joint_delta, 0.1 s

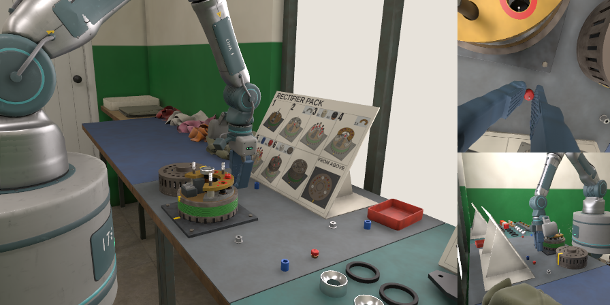R joints -35 47 107 12 24 6, 455 319 39, -3 8 -100, -31 95 9, 14. Torso joints 255. Camera 328 -631 399, 10 96 -27, 99 -11 0

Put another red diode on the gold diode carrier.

R505468508495532467496
